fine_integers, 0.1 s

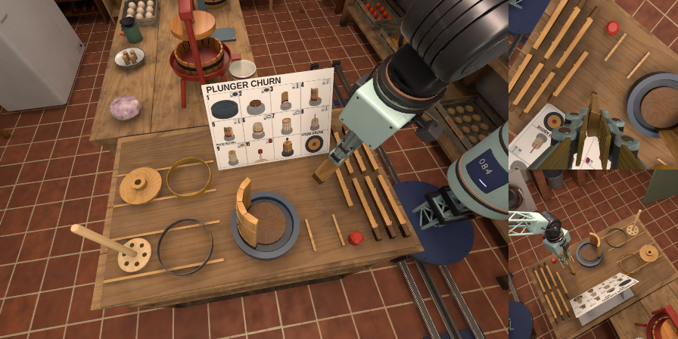R 764 6 1117, 2 -19 -98, 86 50 -8, 15. Camera 1009 291 1593, -6 -50 -86, -99 16 -2
76356,648,111726,14997,26193,-2375,1472

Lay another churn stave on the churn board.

74448,-279,110929,16695,24644,-2959,17
